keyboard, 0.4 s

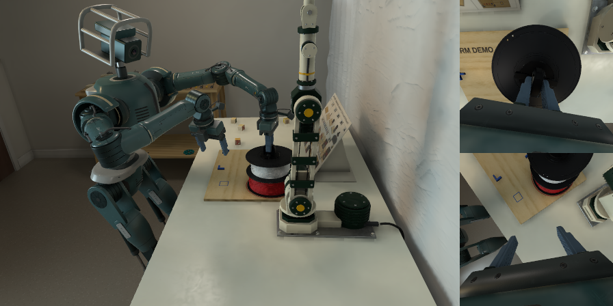R -88 521 1113, 15 94 29, 89 0 -46, 80. L 122 598 1269, 1 100 1, -36 1 -93, 21. Base. Camera 786, -3 44 90, 100 6 0

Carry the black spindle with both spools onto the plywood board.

L> s1 k1 q44 x21
